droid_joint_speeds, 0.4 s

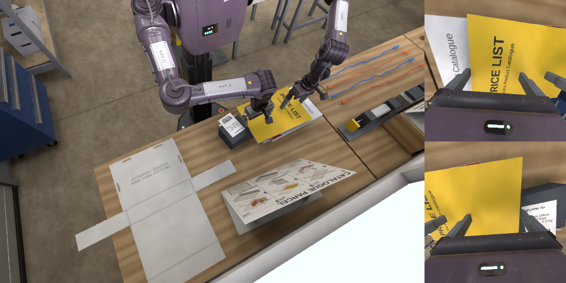R joints 77 12 -89 90 -77 -12 169, 427 66 123, 1 18 -98, -5 -98 -18, 110. L joints 81 65 -94 108 -72 0 130, 434 259 123, -1 -18 -98, -4 -98 18, 110. Torso joints 835. Base. Camera 743 -337 908, -36 19 -91, 46 89 1

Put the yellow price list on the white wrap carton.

[0.01, 0.01, 0.02, 0.05, -0.03, 0.00, 0.05, 0.00, 0.01, 0.04, 0.02, 0.07, -0.03, 0.00, 0.03, 0.00, 0.000, 0.000, 0.000, 0.000]
